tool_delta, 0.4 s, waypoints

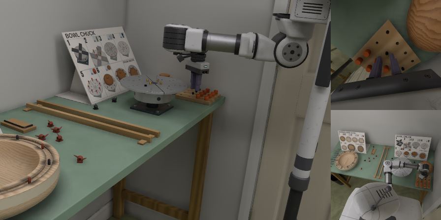R 168 418 1580, 2 100 0, -54 1 84, 22. Base. Camera 468, 3 32 95, 100 -8 0

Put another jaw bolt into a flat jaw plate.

R505503506500500500500
